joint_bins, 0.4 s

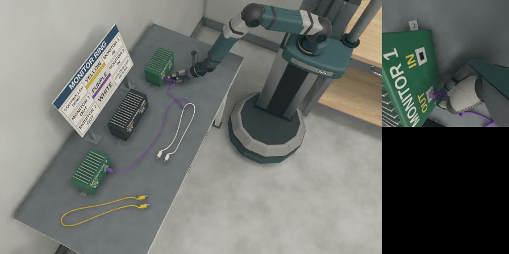R joints 59 66 93 -33 166, 407 -601 46, 63 -78 -1, -16 -11 -98, 0, tips 17 38 124, 17 60 126, 6 43 69. Torso joints 713. Base. Camera 1293 -101 1454, -43 -17 -89, -43 90 3

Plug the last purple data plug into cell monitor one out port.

129 128 124 132 127 0 129 131 125 129 124 125 128 128 125 128 128 128 128
